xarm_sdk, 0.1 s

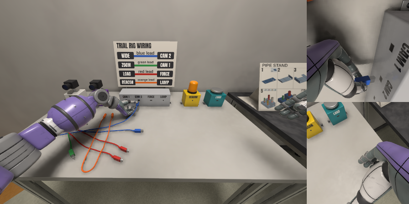R 419 -344 242, 5 66 -75, 61 -62 -50, 96, tips 15 -12 123, 21 106 124, 4 106 125, -13 107 122. L 728 109 49, 60 -80 -7, 4 -5 100, 2, tips 17 -35 124, 16 -58 125, 7 -45 62, -10 -43 56. Base. Camera 203 1 390, 85 1 -52, 1 -100 0
right.set_servo_cartesian([418.6, -344.3, 242.3, -146.3, -25.4, 28.7])
right.set_gripper_position(850)
right.move_thumb(15.0, -12.0, 123.1)
right.move_index(21.1, 105.7, 124.2)
right.move_middle(3.9, 106.4, 125.3)
right.move_ring(-12.5, 106.7, 121.6)
left.set_servo_cartesian([728.1, 108.5, 49.3, 93.8, -0.1, 37.1])
left.set_gripper_position(16)
left.move_thumb(16.7, -34.8, 124.4)
left.move_index(15.8, -58.0, 125.5)
left.move_middle(6.7, -45.1, 62.0)
left.move_ring(-10.0, -43.4, 55.8)
base.move(0.0, 0.0, 0.0)

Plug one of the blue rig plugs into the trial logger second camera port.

right.set_servo_cartesian([418.6, -344.3, 242.2, -146.3, -25.3, 28.7])
right.move_index(21.1, 105.6, 124.3)
right.move_ring(-12.6, 106.7, 121.6)
left.set_servo_cartesian([728.7, 109.3, 48.7, 93.6, 0.2, 37.2])
left.set_gripper_position(0)
left.move_thumb(17.8, -44.0, 121.8)
left.move_index(16.9, -47.9, 122.2)
left.move_ring(-10.0, -43.5, 55.7)
